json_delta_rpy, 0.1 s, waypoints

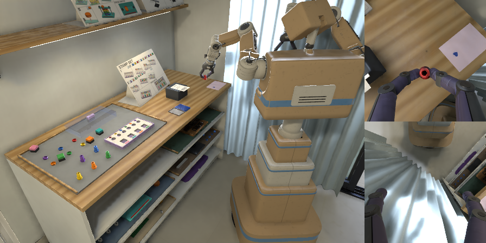R 406 -51 1081, 0 0 -100, 0 100 0, 126, tips 0 -74 146, 0 74 147. L 526 432 907, 45 15 -88, 30 -95 0, 11, tips 0 13 145, 0 -14 146. Base. Camera -1151 620 1600, 84 -1 -54, -2 -100 -2

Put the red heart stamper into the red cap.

{"right": {"position": {"x": 0.8, "y": -0.5, "z": -0.2}, "rotation": {"roll": 0.1, "pitch": -0.1, "yaw": 0.0}}, "left": {"position": {"x": -20.8, "y": 18.6, "z": 10.4}, "rotation": {"roll": -0.1, "pitch": 0.6, "yaw": 2.0}, "grip": 0.00, "thumb": {"thumb_x": 0.0, "thumb_y": -14.8, "thumb_z": -6.5}, "index": {"index_x": 0.0, "index_y": 22.1, "index_z": -10.0}}, "base": {"forward": 0.2, "left": -0.1, "turn_left": 0.0}}
